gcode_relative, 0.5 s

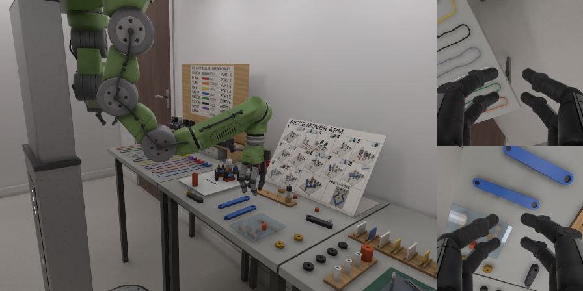R 402 -348 101, 0 1 -100, 91 42 0, 27, tips 18 -22 146, 18 22 146, -18 22 146, -18 -22 146. L 236 550 195, 0 0 -100, -91 42 0, 30, tips 18 23 147, 18 -23 147, -18 -23 146, -18 23 147. Base. Camera -246 -998 480, 59 76 -25, 79 -61 2

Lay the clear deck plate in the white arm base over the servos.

T1 G91 G1 X-40.2 Y-103.3 Z-12.6 A0.1 B-0.2 C-20.1 S27.7
T2 G91 G1 X0.2 Y-0.4 Z0.2 A0.0 B0.0 C0.0 S29.5
